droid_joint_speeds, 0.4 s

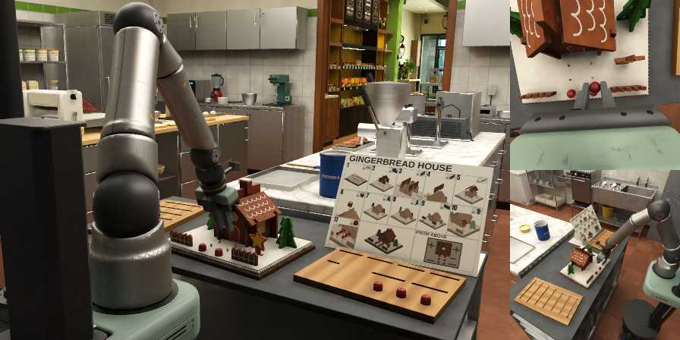R joints -40 31 -26 124 25 11 1, 514 113 101, 34 -4 -94, -11 -99 0, 20. Torso joints 581. Base. Camera -562 -598 525, 85 49 -20, 50 -87 1

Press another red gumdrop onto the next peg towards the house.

[-0.29, 0.33, -0.09, -0.31, 0.20, 0.09, 0.14, 1.00, -0.002, 0.000, 0.000, 0.000]
